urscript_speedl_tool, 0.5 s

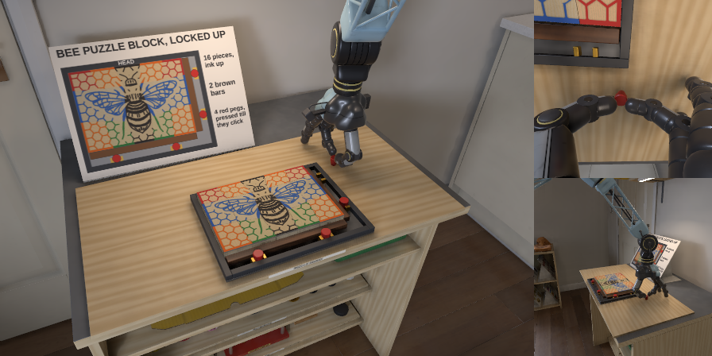R 169 558 801, -2 100 4, -41 -5 91, 10, tips 0 -20 160, 30 96 176, 0 13 161, -30 95 176. Camera 591, 1 62 79, 100 -1 0

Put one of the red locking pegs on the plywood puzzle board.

speedl(in_tool([0.001, 0.001, -0.001, 0.00, 0.00, 0.00]), a=5)
rq_move(232)
set_thumb([0.000, -0.031, 0.016])
set_index([0.000, 0.000, 0.000])
set_middle([0.000, 0.040, 0.025])
set_ring([0.000, 0.000, 0.000])
